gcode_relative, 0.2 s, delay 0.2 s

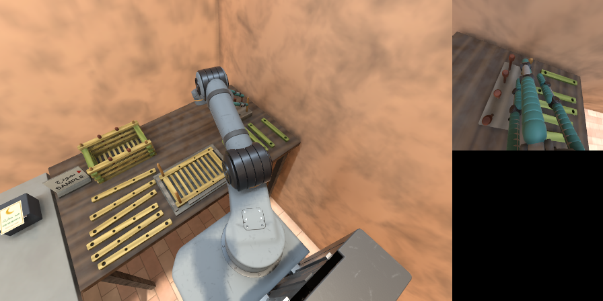R 644 -453 131, 7 -82 -57, -45 -54 71, 46. Base. Camera -1 125 861, 48 -35 -80, -59 -80 0

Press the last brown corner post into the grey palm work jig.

G91 G1 X0.7 Y-9.3 Z-5.8 A0.0 B0.0 C0.0 S42.0
